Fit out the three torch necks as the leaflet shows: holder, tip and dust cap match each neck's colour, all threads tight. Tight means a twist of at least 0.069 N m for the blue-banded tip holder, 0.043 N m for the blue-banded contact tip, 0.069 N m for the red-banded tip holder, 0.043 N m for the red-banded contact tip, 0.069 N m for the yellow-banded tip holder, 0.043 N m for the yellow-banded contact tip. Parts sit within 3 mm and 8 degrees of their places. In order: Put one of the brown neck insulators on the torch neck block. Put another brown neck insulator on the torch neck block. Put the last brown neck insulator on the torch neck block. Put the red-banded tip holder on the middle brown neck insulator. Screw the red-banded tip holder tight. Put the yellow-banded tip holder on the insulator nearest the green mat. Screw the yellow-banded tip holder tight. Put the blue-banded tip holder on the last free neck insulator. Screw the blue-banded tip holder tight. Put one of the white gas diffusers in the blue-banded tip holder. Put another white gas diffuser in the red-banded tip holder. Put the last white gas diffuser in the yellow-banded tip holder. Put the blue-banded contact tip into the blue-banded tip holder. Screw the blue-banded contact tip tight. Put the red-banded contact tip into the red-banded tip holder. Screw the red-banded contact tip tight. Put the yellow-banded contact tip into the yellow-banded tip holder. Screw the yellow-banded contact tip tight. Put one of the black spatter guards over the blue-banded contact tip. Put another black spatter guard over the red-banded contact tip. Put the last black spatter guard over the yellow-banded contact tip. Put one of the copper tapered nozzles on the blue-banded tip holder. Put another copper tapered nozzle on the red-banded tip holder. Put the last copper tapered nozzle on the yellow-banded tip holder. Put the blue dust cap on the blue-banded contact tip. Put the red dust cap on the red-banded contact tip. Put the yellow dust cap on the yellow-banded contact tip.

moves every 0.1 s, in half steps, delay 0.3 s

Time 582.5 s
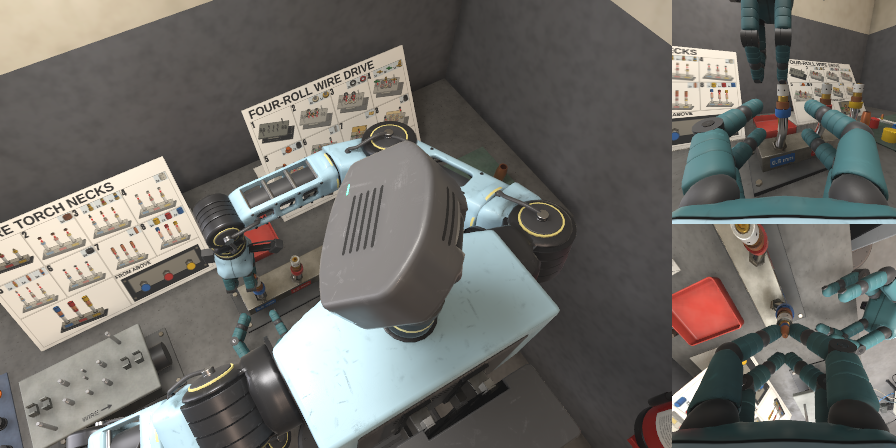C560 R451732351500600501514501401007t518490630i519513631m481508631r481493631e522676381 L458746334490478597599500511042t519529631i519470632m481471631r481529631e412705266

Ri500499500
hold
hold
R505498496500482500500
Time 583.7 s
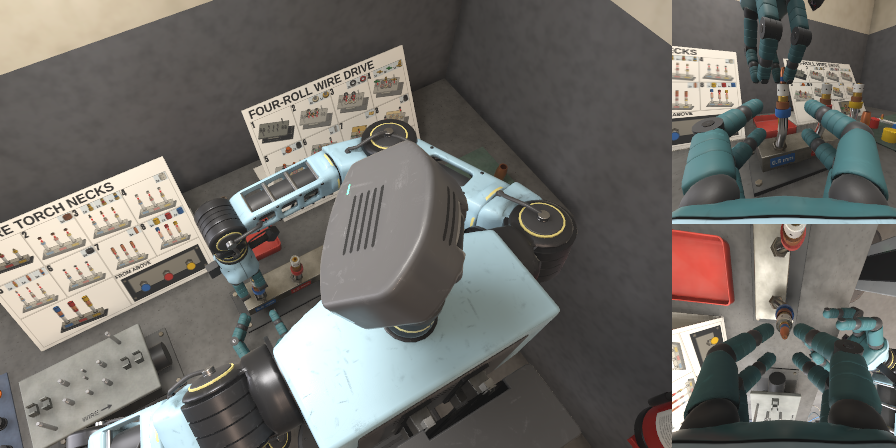C560 R452732348500600501570501428019t519482631i519518631m481517631r481483631e521674381 L458746334490478597599500511042t519529631i519470632m481471631r481529631e412705266

R521498493500382500500
R522498495500382500500
R523498498500382500500
R523498503500382500500
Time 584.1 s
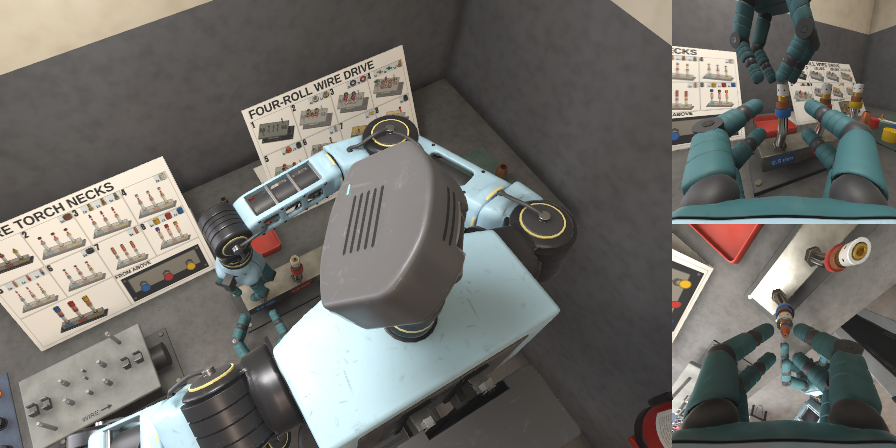C560 R455732346499600501599501486019t519482631i519518631m481517631r481483631e522673382 L458746334490478597599500511042t519529631i519470632m481471631r481529631e412705266

R522498506500382500500
R519498509500380500500
R518500512502380499500
R515500515502380499500
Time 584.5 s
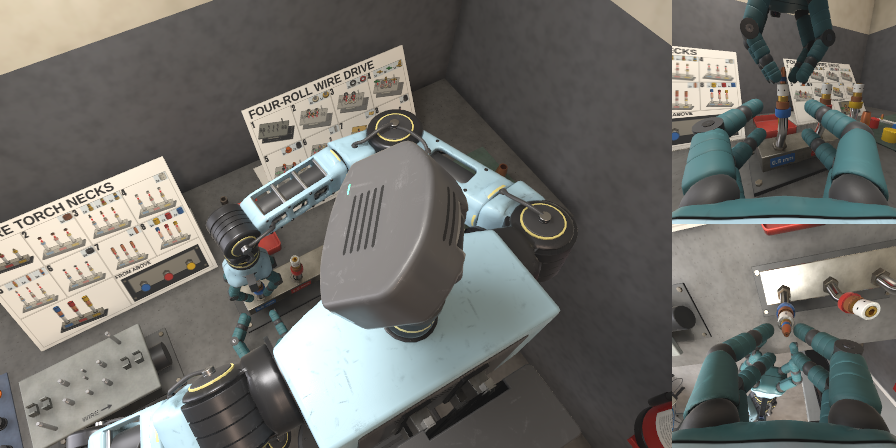C560 R458732346499600500582501557019t519482631i519518631m481517631r481483631e524671384 L458746334490478597599500511042t519529631i519470632m481471631r481529631e412705266

R514500516500384500500
R509498516499400498500
R507498512500422500500
R504498509500452500500
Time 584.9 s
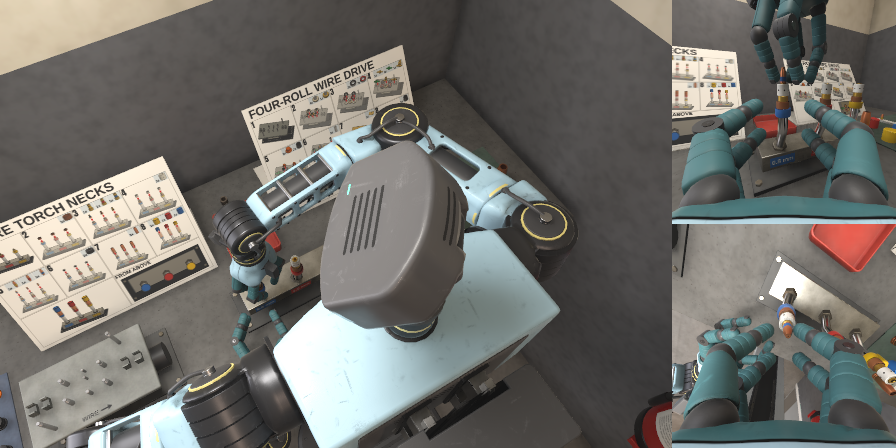C560 R460732348499600500538500593019t519482631i519518631m481517631r481483631e526670386 L458746334490478597599500511042t519529631i519470632m481471631r481529631e412705265

R504498505500474500500
hold
hold
hold
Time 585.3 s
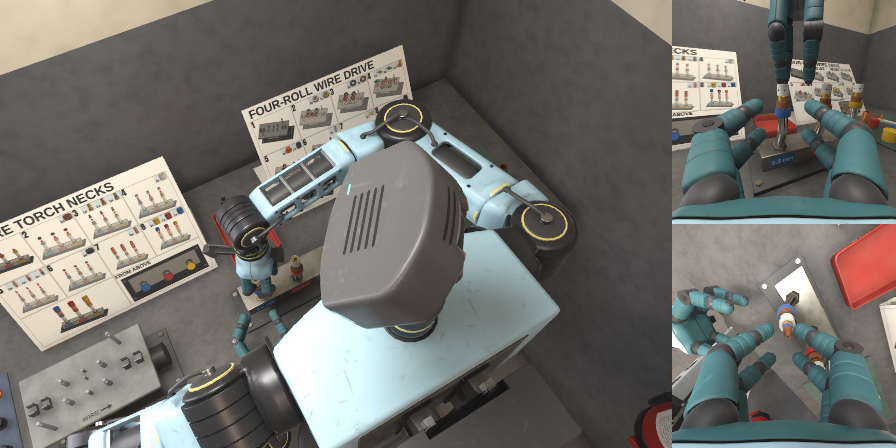C560 R461732350500600500503500600019t519482631i519518631m481517631r481483631e527669387 L458746334490478597599500511042t519529631i519470632m481471631r481529631e412705265

hold
R502500499
R501500502
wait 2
R502500499
hold
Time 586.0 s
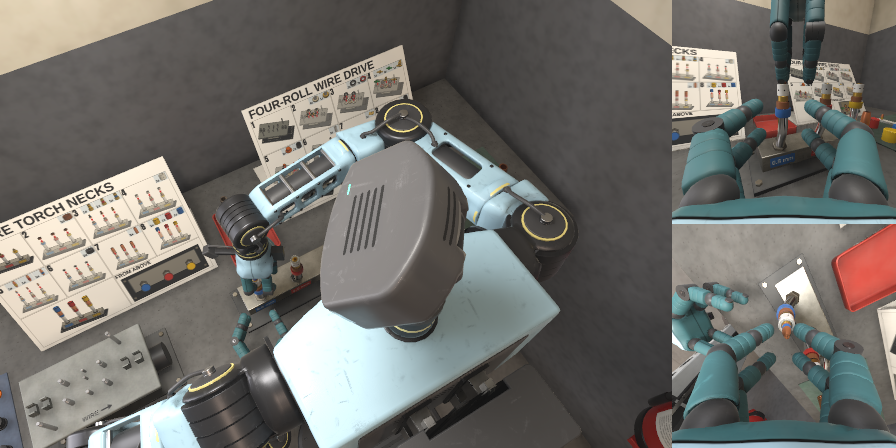C560 R460732350500600500502500600019t519482631i519518631m481517631r481483631e527669387 L458746334490478597599500511042t519529631i519470632m481471631r481529631e412705265

hold
Rt500505500i500495500m500496500r500505500
hold
Rt500505500i500495500m500496500r500505500
Rt500505500i500495500m500496500r500505500
Rt500505500i500499500m500496500r500505500
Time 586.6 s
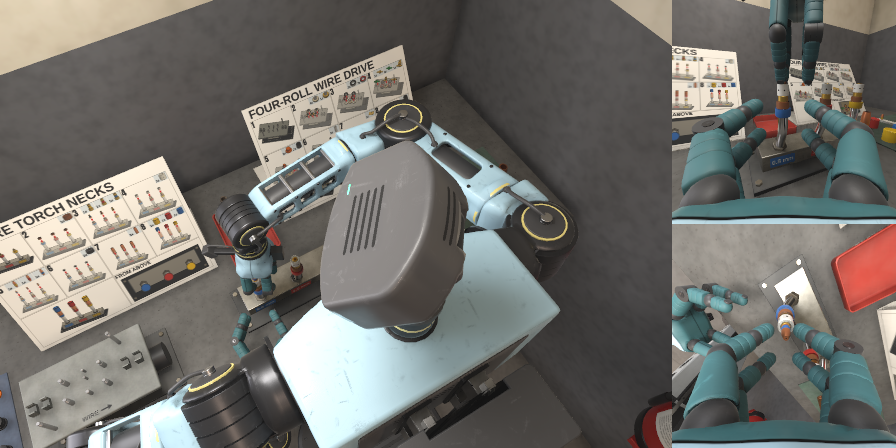C560 R460732350500600500502500600015t519485631i519516631m481516631r481484631e527669387 L458746334490478597599500511042t519529631i519470632m481471631r481529631e412705265

Rt500505500m500496501r500505500
Rt500501500m500496501r500505500
Ri500500499m500495500r500505500
Rm500494500
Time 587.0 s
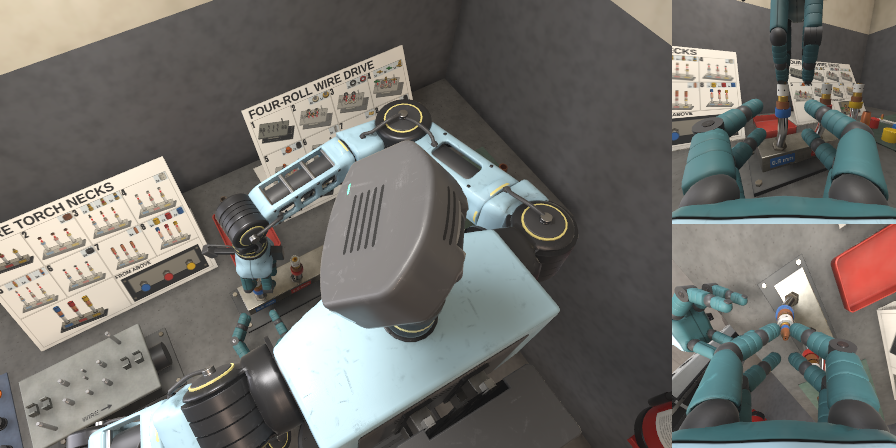C560 R460732350500600500502500600007t519490631i519513632m481511631r481490631e527669387 L458746334490478597599500511042t519529631i519470632m481471631r481529631e412705265

Rt500508497i500489496m500491496r500508496
Rt500514493i500480491m500483490r500517490
Rt500518490i500473486m500476484r500524484
Rt500517491m500477485r500523485
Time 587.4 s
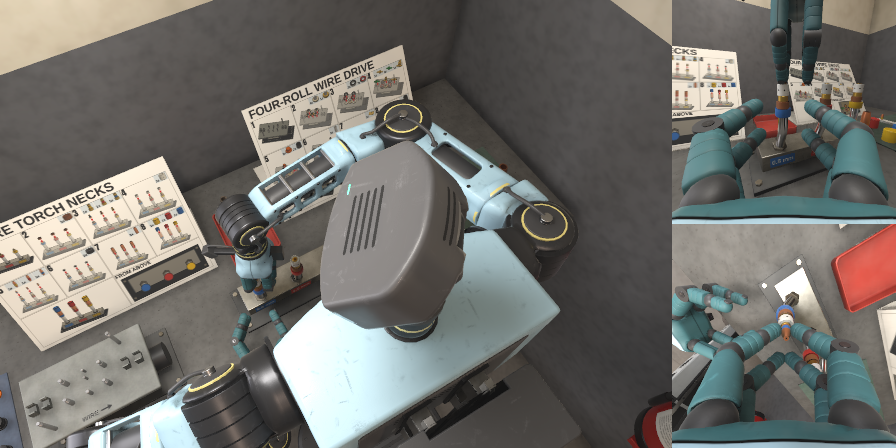C560 R460732350500600500502500600003t519493630i519512631m481506630r481496630e527669387 L458746334490478597599500511042t519529631i519470632m481471631r481529631e412705265

Rr500522486
Rm500478486
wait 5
R504498498500508500500
R503498497500520500500
R502498495501532502500
R501498493501538502500
R501498493501540502500
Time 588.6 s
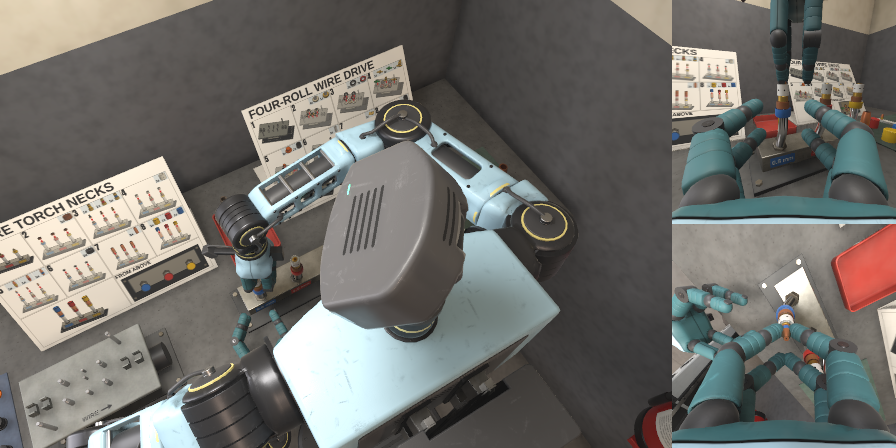C560 R460732350500600500506500600003t519493630i519512631m481506630r481496630e527670387 L458746334490478597599500511042t519529631i519470632m481471631r481529631e412705265

R501498493500542500500
R499498494500538500500
R504498500500496500500
hold
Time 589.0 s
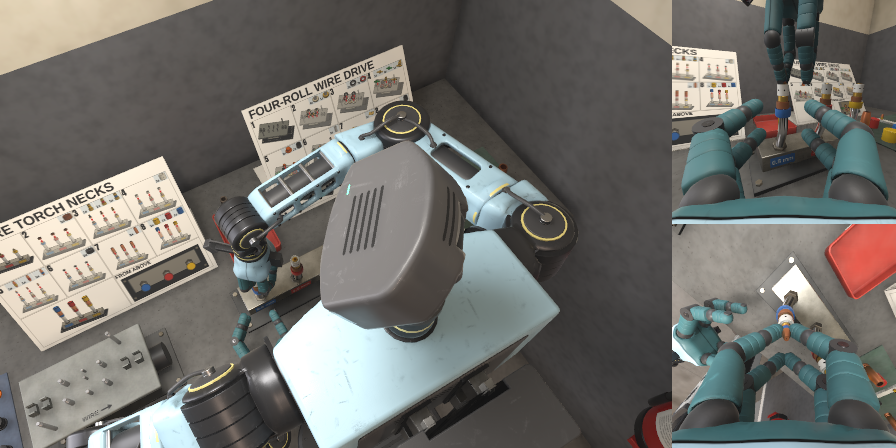C560 R460732349500600500527500596003t518493630i519512631m481506630r481496630e527670386 L458746334490478597599500511042t519529631i519470632m481471631r481529631e412705265

R505498502
hold
hold
hold
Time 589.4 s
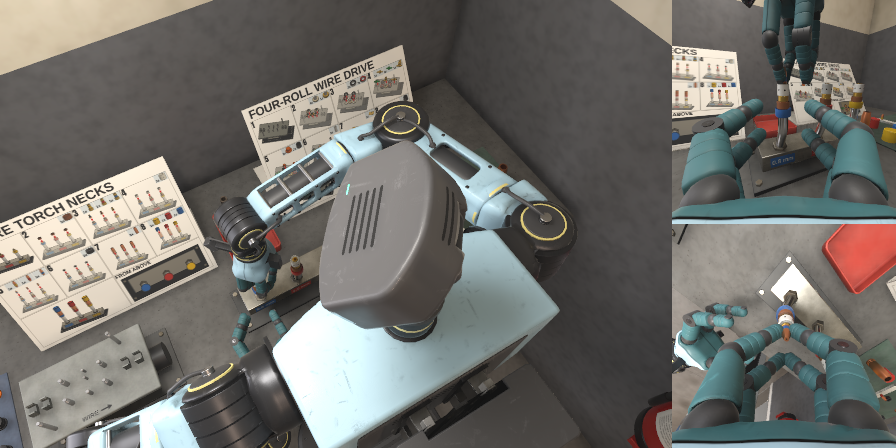C560 R460732349500600500526500597003t518493630i519512631m481506630r481496630e527670386 L458746334490478597599500511042t519529631i519470632m481471631r481529631e412705266

Rt500520489i500468481m500472481r500527481
Rt500521488i500467479m500471479r500529479
hold
R504498498500508500500t501521488
R503500497501516502500
R503500497501522502500
R505498496501524502500
R504498494500526500500
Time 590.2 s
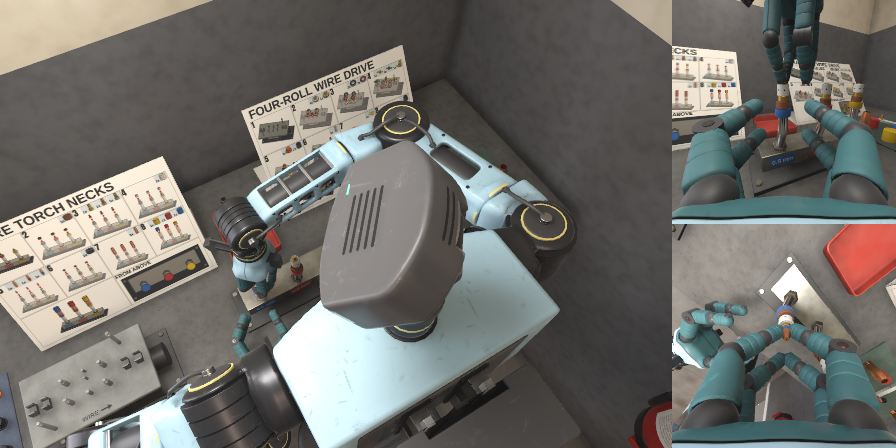C560 R460732349500600500528500596002t518493630i519512631m481506630r481496630e526670386 L458746334490478597599500511042t519529631i519470632m481471631r481529631e412705266

R504498494500524500500
R505498496500518500500
hold
hold
